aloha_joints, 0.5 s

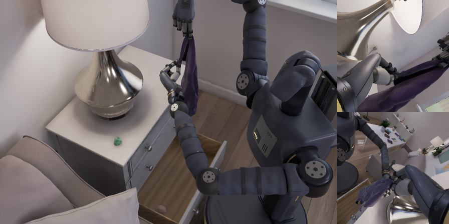R joints 27 132 -5 88 -11 97 120, 297 -399 1178, 3 8 -100, 42 90 9, 0, tips 19 50 121, 28 57 126, 5 41 120, -10 42 56, -22 42 51. L joints 79 -15 -84 77 23 6 148, 335 -399 1042, -68 -72 16, -73 68 -6, 0, tips 14 -38 125, 24 -48 125, 6 -48 126, -10 -40 61, -21 -40 55. Torso joints 517. Camera 692 661 2007, -19 -63 -75, -96 28 1
[1.386, -0.266, -1.468, 1.348, 0.403, 0.099, 2.587, 0.00, 0.014, -0.038, 0.125, 0.024, -0.048, 0.125, 0.006, -0.048, 0.126, -0.010, -0.040, 0.061, -0.021, -0.040, 0.055, 0.473, 2.311, -0.094, 1.528, -0.185, 1.686, 2.102, 0.00, 0.019, 0.050, 0.121, 0.028, 0.057, 0.126, 0.005, 0.041, 0.120, -0.010, 0.042, 0.056, -0.022, 0.042, 0.051, 0.517]

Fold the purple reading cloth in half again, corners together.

[1.398, -0.262, -1.466, 1.359, 0.407, 0.079, 2.591, 0.00, 0.019, -0.074, 0.106, 0.018, -0.031, 0.117, 0.004, -0.031, 0.114, -0.010, -0.040, 0.058, -0.021, -0.041, 0.052, 0.466, 2.304, -0.095, 1.504, -0.194, 1.697, 2.087, 0.00, 0.020, 0.071, 0.109, 0.020, 0.036, 0.117, 0.004, 0.036, 0.116, -0.010, 0.042, 0.056, -0.021, 0.042, 0.051, 0.517]
